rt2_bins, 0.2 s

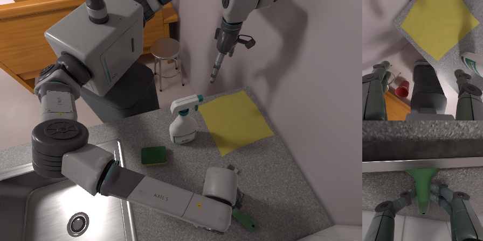R 798 -327 930, 36 -1 -93, 19 98 6, 22, tips 0 -19 145, 12 20 147, -12 20 147. L 560 77 1117, 0 0 -100, 0 -100 0, 126, tips 0 75 145, 12 -74 147, -12 -74 147. Camera 664 -423 1602, -23 41 -88, 88 47 -1

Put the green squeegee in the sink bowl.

0 128 127 146 128 128 128 240 128 128 128 128 128 128 128 128 128 128 128 128 128 128 128 0 128 128 128 128 128 128 128 128 128
